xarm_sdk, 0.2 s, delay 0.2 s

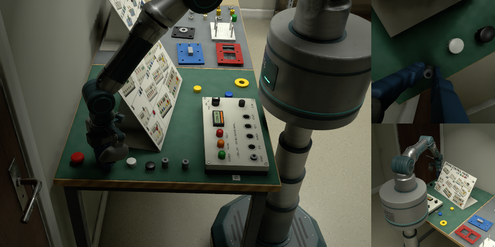R 680 204 25, 0 -1 -100, -56 83 0, 20. Base. Camera 568 1084 911, -10 -76 -64, -99 10 4
arm.set_servo_cartesian([679.8, 203.9, 24.6, -179.9, -0.4, -146.3])
arm.set_gripper_position(185)
base.move(0.0, 0.0, 0.0)

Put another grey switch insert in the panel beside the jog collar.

arm.set_servo_cartesian([680.0, 204.3, 28.5, -179.9, -0.4, -146.2])
arm.set_gripper_position(3)
base.move(0.2, -0.3, 0.0)
